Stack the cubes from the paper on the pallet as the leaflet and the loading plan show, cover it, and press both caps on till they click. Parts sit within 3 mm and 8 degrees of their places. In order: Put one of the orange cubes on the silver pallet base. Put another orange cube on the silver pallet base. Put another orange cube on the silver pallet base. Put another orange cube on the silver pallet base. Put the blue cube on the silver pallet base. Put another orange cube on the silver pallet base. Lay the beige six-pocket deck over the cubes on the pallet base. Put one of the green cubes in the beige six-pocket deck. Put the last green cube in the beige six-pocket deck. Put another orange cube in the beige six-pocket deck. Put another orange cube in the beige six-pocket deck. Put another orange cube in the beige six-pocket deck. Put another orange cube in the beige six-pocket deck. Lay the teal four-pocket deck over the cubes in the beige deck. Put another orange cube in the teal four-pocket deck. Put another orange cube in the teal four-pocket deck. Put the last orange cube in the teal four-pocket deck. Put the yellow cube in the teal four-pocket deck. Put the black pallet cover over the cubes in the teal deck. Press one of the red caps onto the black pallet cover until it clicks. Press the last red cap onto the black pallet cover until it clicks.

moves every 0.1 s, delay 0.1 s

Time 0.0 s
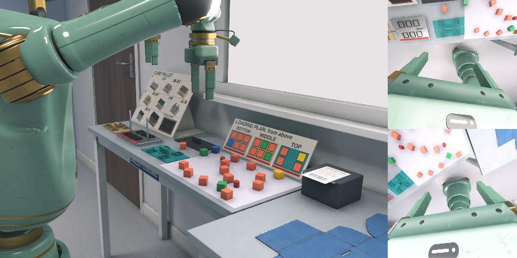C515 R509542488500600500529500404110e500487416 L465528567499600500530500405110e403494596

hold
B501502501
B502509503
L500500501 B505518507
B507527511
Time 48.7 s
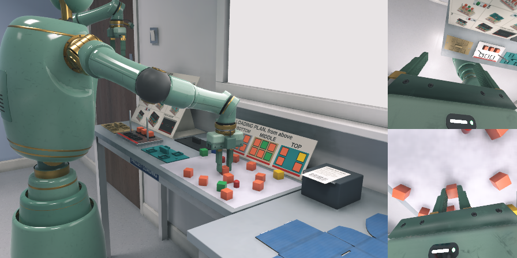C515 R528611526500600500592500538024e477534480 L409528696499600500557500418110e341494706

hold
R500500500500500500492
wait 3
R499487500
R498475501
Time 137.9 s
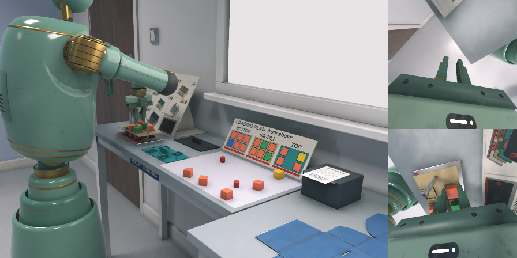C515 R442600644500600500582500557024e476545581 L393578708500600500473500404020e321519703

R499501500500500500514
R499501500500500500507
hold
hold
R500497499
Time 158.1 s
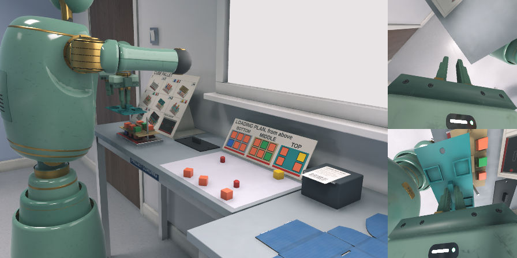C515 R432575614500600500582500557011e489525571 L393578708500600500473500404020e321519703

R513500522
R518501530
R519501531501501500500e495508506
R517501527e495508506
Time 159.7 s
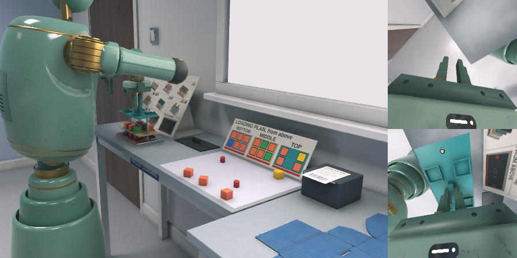C515 R442583630500600500583500556011e486534573 L393578708500600500473500404020e321519703

hold
R499506501
R499513501
R499518501
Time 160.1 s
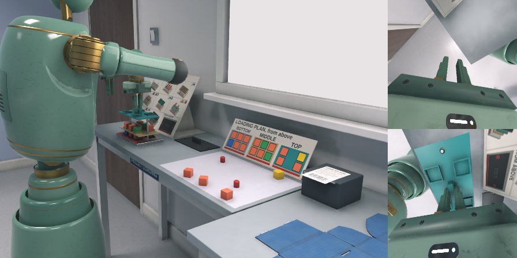C515 R442585631500600500583500556011e485536573 L393578708500600500473500404020e321519703

R499519501
R499516500e497517497
R499511500
hold
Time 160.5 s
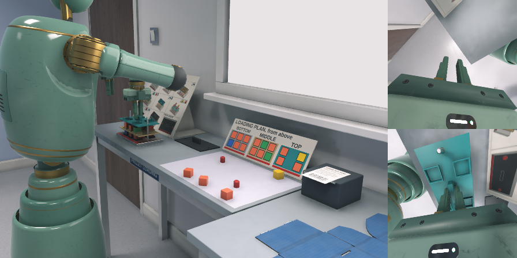C515 R442592630500600499583500556011e484542572 L393578708500600500473500404020e321519703

R499501501
hold
hold
R499500501500501500514
R499500501500501500509
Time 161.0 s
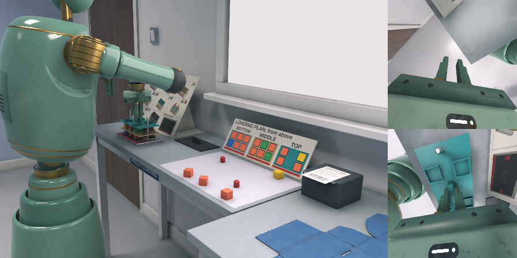C515 R442593630500600499583500556011e484542572 L393578708500600500473500404020e321519703

R499500500
hold
R500498499
R500490499
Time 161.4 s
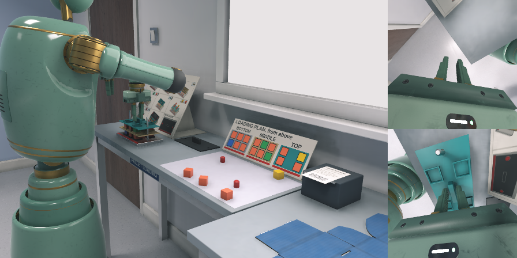C515 R442593631500600499583500556020e484542573 L393578708500600500473500404020e321519703

R501481497
R507480487
R513484476500499500517
R520489464e519494464
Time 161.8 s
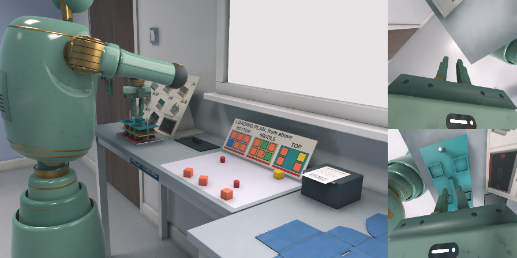C515 R444586627500600500583500556020e488536569 L393578708500600500473500404020e321519703

R524492455e521497453
R527496450e519499446
R528498449
R528499449499499500500
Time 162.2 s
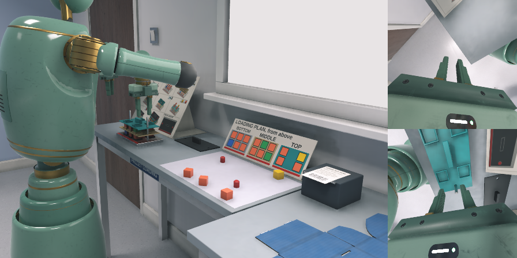C515 R453584612500600501583499556037e494535553 L393578708500600500473500404020e321519703

R527500449
R527501449499499501500
R528500449e493500433
R528500449500499500500
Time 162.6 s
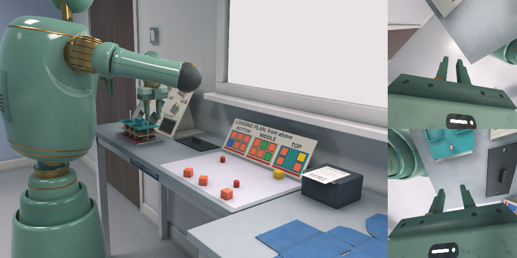C515 R465583591500600500582500557037e497534527 L393578708500600500473500404020e321519703

R527500449
R527501449499499500500
R528501449499499500500
R528500449
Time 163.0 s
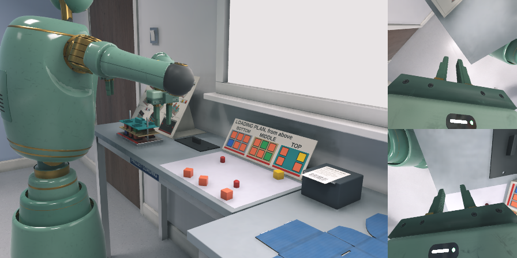C515 R476583570500600501581500558037e490532499 L393578708500600500473500404020e321519703

R528499449500499500500
R528500450
R528500451500499499500
R527500450
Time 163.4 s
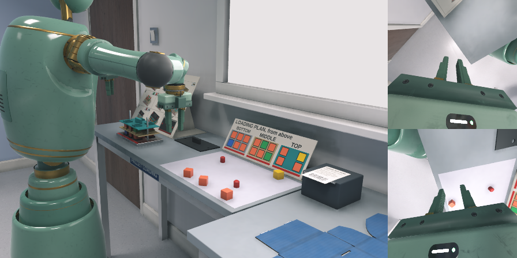C515 R488583548499600501580500560037e476523477 L393578708500600500473500404020e321519703

R528499450500499500500
R528500450
R528500450500499500500
R527500451499498499500e480490489
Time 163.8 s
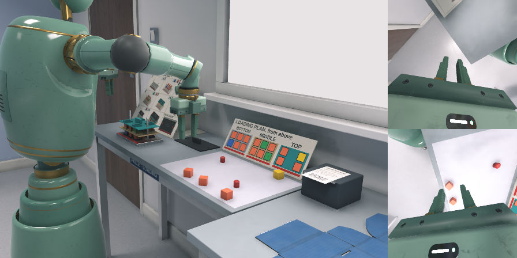C515 R502584525499600501580500561037e461511466 L393578708500600500473500404020e321519703

R528501450e485495492
R528503450500499499500e490499495
R528506450
R527511452
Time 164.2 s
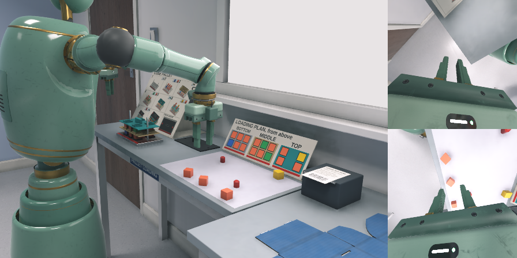C515 R512584506500600500578500562037e457510463 L393578708500600500473500404020e321519703

R525516455499499500500
R523524461
R520530467
R514529476
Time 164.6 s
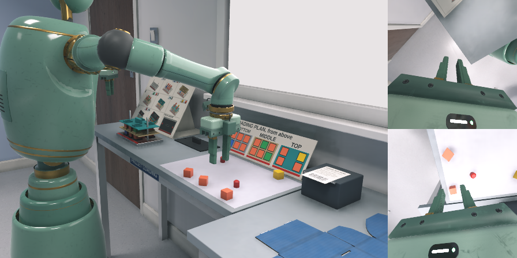C515 R523592485499600500578501563037e460513465 L393578708500600500473500404020e321519703

R508524485500500499500
R504515493
hold
hold
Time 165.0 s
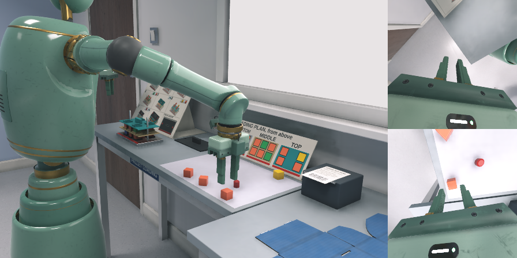C515 R527601479500600500578500563037e463515466 L393578708500600500473500404020e321519703

hold
hold
hold
R498508500
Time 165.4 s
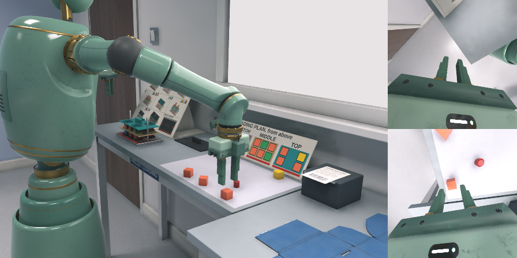C515 R527601479500600500578500563037e463515466 L393578708500600500473500404020e321519703

R497516500
R498519500
R500517501
R500513501
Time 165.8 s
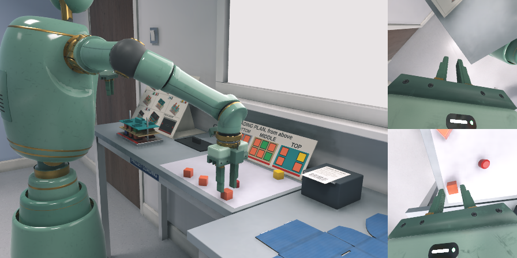C515 R526608480500600500578500563037e465517468 L393578708500600500473500404020e321519703

R500508500
R499504500
hold
hold
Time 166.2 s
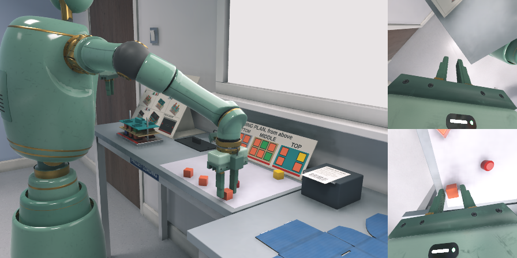C515 R526610479500600500578500563037e466517468 L393578708500600500473500404020e321519703

R500499500500500500481
hold
hold
R500500500
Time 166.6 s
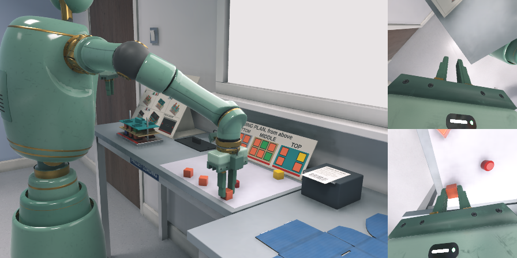C515 R526610480500600500578500563024e466517468 L393578708500600500473500404020e321519703

hold
R500500500500500500492
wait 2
R499488500
R499474500
R498462503
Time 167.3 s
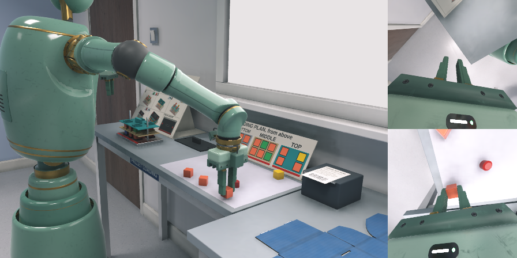C515 R526605480500600500578500563024e464516467 L393578708500600500473500404020e321519703

R497457508500500500500
R495457514
R493461521e491496495
R490469529e494498497
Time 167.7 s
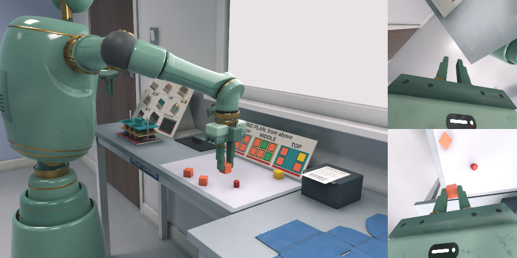C515 R524588485501600500578500563024e459511464 L393578708500600500473500404020e321519703

R489477536
R486485542
R484491546
R483496550500501501500
